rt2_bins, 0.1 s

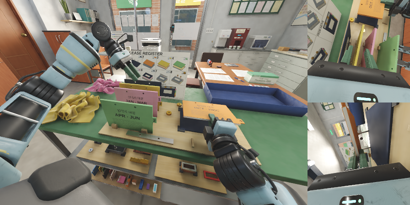R 611 9 85, 93 34 -13, -12 -4 -99, 8. L 583 365 198, 21 -58 -79, -93 -36 1, 36. Base. Head 32 35. Camera 227 46 377, 70 43 -57, 53 -85 0

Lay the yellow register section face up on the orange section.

0 128 128 126 128 128 128 255 128 128 128 128 128 128 172 128 128 128 128 128
